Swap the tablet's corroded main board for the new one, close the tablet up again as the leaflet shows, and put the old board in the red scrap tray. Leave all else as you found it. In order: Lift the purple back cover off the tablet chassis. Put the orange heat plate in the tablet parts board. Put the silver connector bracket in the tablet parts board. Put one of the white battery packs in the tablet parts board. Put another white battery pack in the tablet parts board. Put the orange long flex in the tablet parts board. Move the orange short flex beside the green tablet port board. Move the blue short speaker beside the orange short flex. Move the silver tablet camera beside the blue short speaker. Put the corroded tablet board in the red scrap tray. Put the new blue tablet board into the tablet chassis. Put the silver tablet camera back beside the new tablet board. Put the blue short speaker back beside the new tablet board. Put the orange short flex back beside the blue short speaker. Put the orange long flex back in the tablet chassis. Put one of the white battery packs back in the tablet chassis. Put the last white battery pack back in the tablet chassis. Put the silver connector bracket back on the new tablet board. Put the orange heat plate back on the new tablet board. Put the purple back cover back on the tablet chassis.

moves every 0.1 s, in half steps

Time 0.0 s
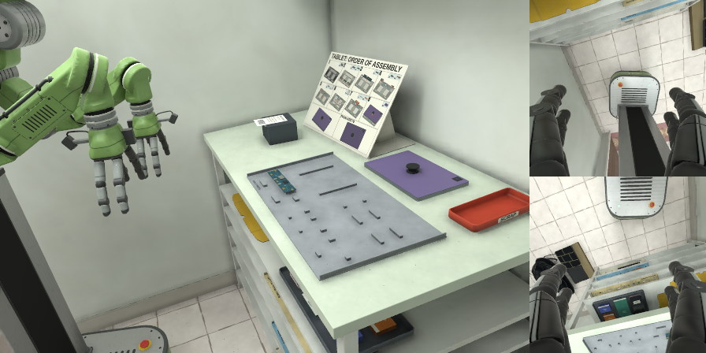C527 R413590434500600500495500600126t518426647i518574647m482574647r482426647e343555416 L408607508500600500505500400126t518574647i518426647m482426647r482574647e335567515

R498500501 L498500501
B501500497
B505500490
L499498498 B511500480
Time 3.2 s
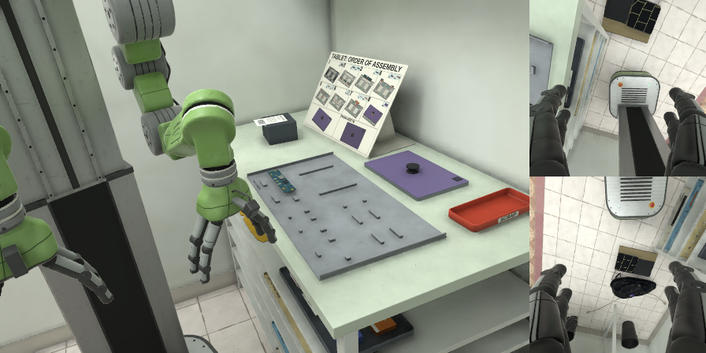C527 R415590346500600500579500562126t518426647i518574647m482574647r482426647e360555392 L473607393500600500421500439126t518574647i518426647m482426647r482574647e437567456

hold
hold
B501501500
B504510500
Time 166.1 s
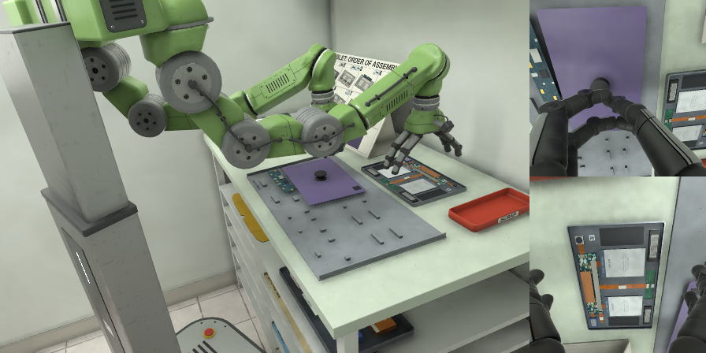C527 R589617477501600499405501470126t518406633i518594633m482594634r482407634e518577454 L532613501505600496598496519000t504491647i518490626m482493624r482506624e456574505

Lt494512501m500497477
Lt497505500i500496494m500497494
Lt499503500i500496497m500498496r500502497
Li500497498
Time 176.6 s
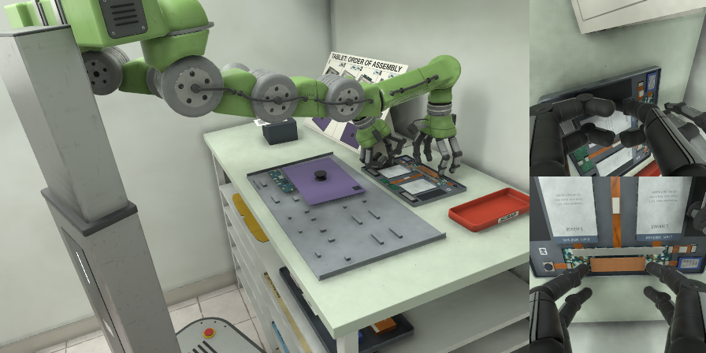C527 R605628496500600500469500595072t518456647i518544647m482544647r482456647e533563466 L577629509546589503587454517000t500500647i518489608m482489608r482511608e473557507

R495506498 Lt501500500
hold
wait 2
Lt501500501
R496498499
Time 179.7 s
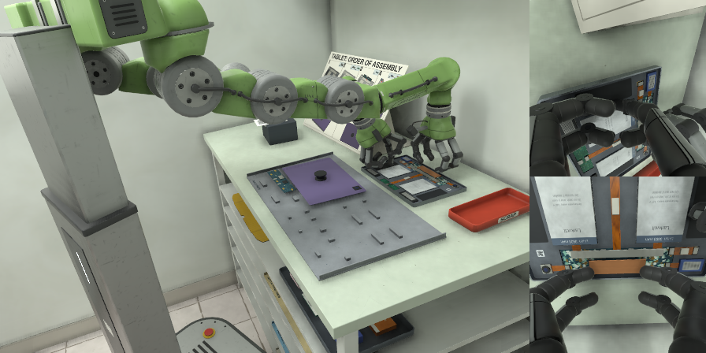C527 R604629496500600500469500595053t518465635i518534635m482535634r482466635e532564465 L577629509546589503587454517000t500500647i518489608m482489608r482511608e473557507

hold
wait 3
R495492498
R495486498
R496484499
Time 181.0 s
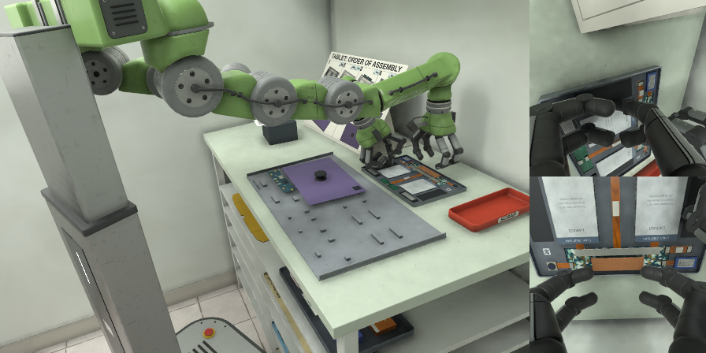C527 R604626495501600500469500595054t518465635i518535635m482535634r482466635e532564465 L577629509546589503587454517000t500500647i518489608m482489608r482511608e473557507

Rt500484510i500518511m500517511r500482511
Rt500475512i500528512m500527512r500472512
Rt500471509i500531508m500531508r500469508
Ri500519503m500520503r500481503
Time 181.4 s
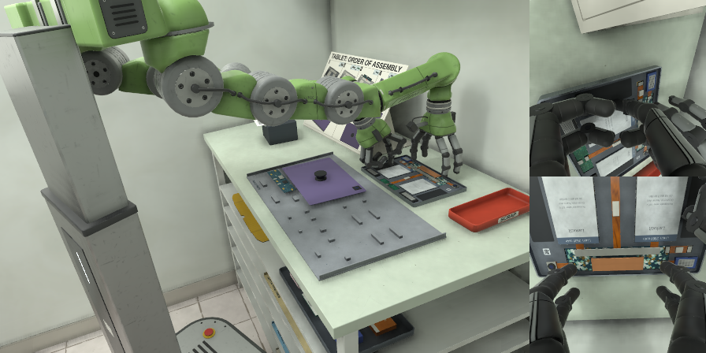C527 R604626495500600500469500595115t518435648i518567647m482567647r482433647e532564465 L577629509546589503587454517000t500500647i518489608m482489608r482511608e473557507

Rt501490500i500511500m500511500r500488500 Lt500501500
Rt501493498i500504499m500504499r500496499
hold
Rt500499500i500500499m500499500r500501500
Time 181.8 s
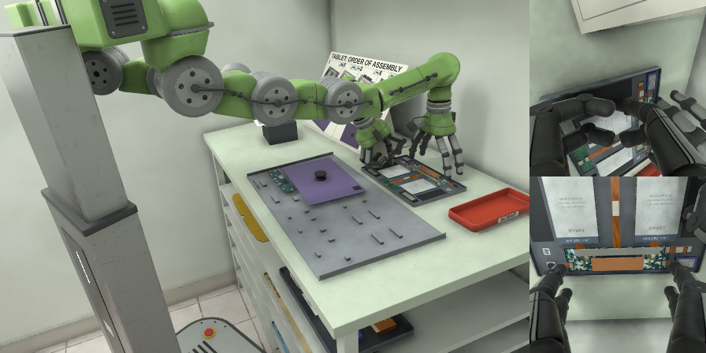C527 R604626495500600500469500595126t519426647i518573647m482573646r482427647e532564465 L577629509546589503587454517000t500500646i518489608m482489608r482511608e473557507

Rt500513500i500494500m500493500r500506500 Lt501501501
Rt500513500i500488500m500488500r500512500
Rt500510499i500488500m500488500r500511500
Rt500506499i500489499m500489499r500510499
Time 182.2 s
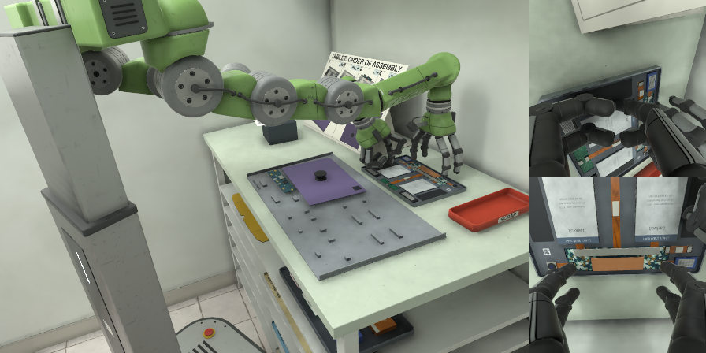C527 R604626495500600500469500595105t519440647i518561647m482560647r482439647e532564465 L577629509546589503587454517000t500500646i518489608m482489608r482511608e473557507

Rt500505500i500489500m500489500r500511500
Rt500505500i500488500m500488500r500511500 Lt501500501
Rt500505500i500487500m500487500r500512500
Rt500506500i500495500m500495500r500510500
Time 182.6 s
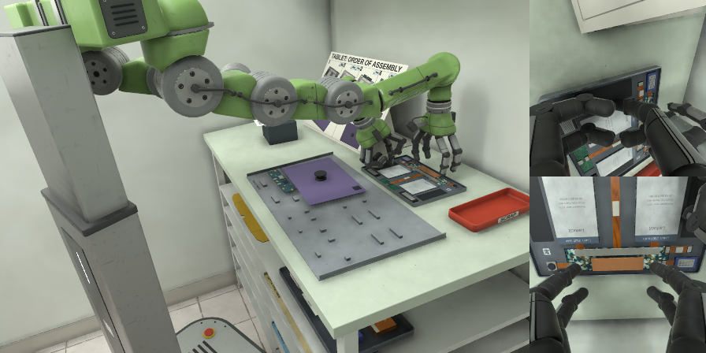C527 R604626495500600500469500595084t519447647i518547646m482546646r482452647e532564465 L577629509546589503587454517000t500500647i518489608m482489608r482511608e473557507

Rt500507500i500495500m500495500r500504500
Rt500508500i500497500r500504500
Rt500498500i500496500m500496500r500503500
Rt500503500i500488499m500488499r500512499
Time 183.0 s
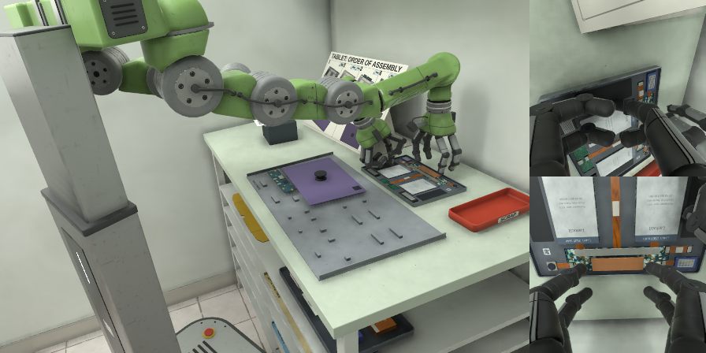C527 R604626495500600500469500595075t519451647i518543646m482543647r482457647e532564465 L577629509546589503587454517000t500500647i518489608m482489608r482511608e473557507

Rt500501500i500499500m500499500r500501500
Rt500506500m500502500
hold
hold
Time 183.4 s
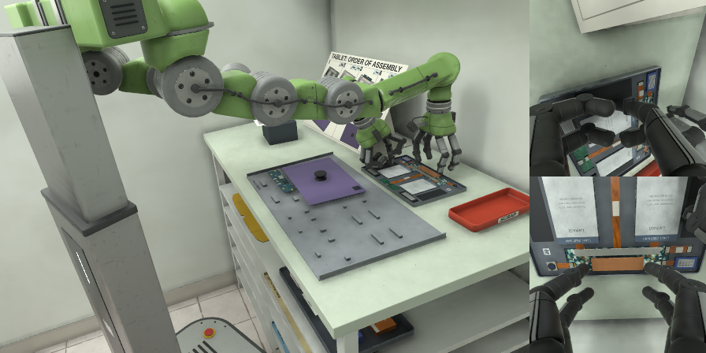C527 R604626495500600500469500595069t519457647i518543646m482542646r482458647e532564465 L577629509546589503587454517000t500500647i518489608m482489608r482511608e473557507

hold
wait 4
R497500499
R497504499
R496506499 Lt501500501
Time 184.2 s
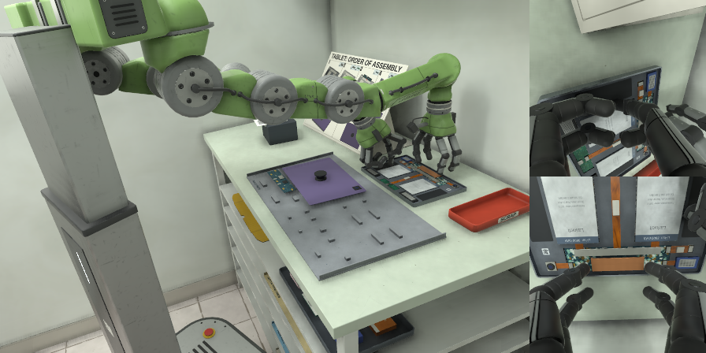C527 R604627495500600500469500595069t519457647i518543646m482543646r482457647e532564465 L577629509546589503587454517000t500500647i518489608m482489608r482511608e473557507

R495504498
R495504498
hold
Lt501501501
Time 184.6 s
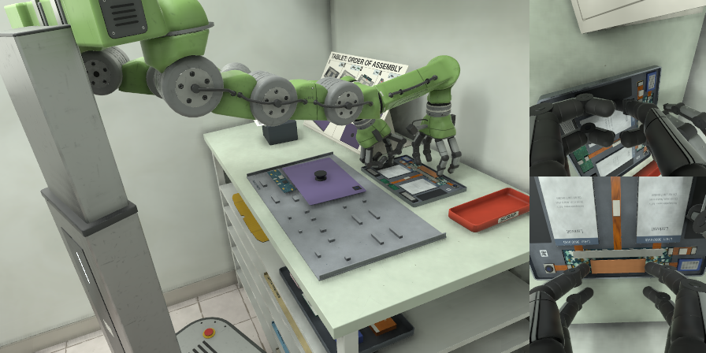C527 R604628495500600500469500595069t519457647i518543646m482543646r482457647e532564465 L577629509546589503587454517000t500500647i518489608m482489608r482511608e473557507

R497498499
hold
hold
R496500499
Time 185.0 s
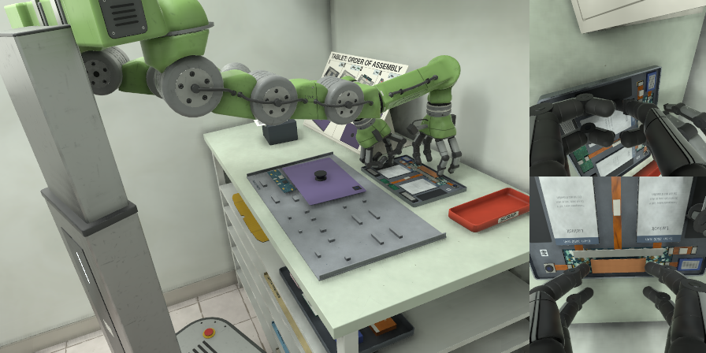C527 R604628495500600500469500595069t519457647i518543646m482543646r482457647e532564465 L577629509546589503587454517000t500500647i518489608m482489608r482511608e473557507

R496502501
R496504501
R496504501
R496502499
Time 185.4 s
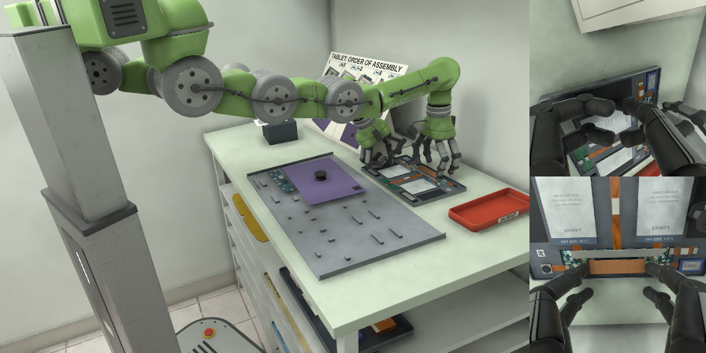C527 R604629496500600500469500595069t519457647i518543646m482543646r482457647e533564465 L577629509546589503587454517000t500500647i518489608m482489608r482511608e473557507

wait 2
Rt500505500i500495500m500495500r500505500
Rt500510500
Rt500505500i500495500m500495500r500505500
Rt500505500i500495500m500495500r500505500
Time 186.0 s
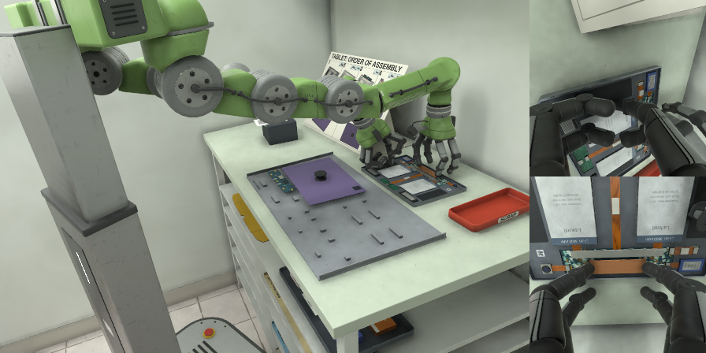C527 R604629495500600500469500595058t519464647i518538647m482538646r482462647e533564465 L577629509546589503587454517000t500500647i518489608m482489608r482511608e473557507

Rt500503500i500495500m500495500r500505500
Rt500504499
Rt500509498i500486498m500488498r500512498
Rt500516496i500477495m500480495r500520495
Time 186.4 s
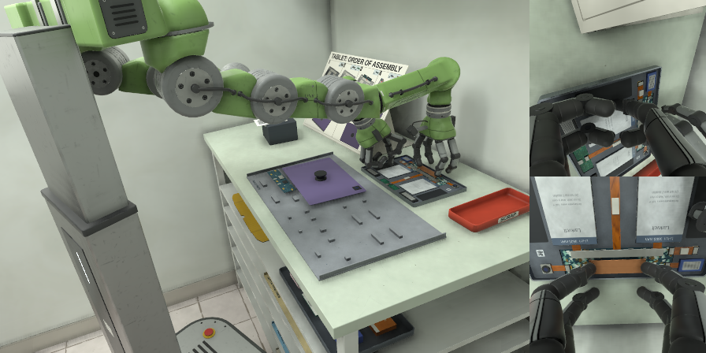C527 R604629496500600500469500595056t519465647i518537647m482532646r482468647e533564465 L577629509546589503587454517000t500500647i518489608m482489608r482511608e473557507

Rt500517496i500475494m500480495r500520494
Rt500514497i500479496m500491498r500509498
Rt500510498i500484497m500504502r500496502
Rt500508498i500488498m500512503r500488503
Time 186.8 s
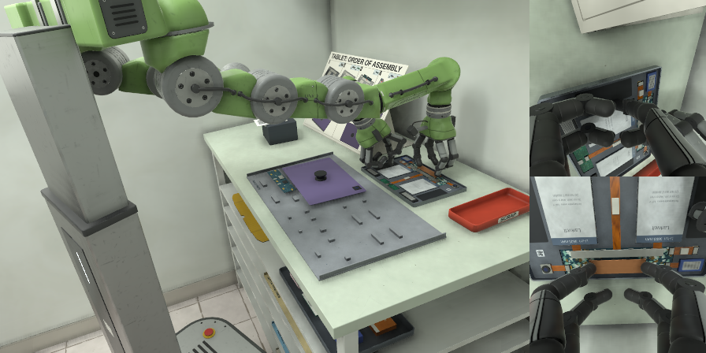C527 R604629496500600500469500595056t519465647i518537647m482517643r482483643e533564465 L577629509546589503587454517000t500500647i518489608m482489608r482511608e473557507

Rt500505499i500491499m500513503r500487503
Rt500504499i500493499m500511502r500489502
Rt500503499i500495499m500508501r500492501 Lt501501500
hold
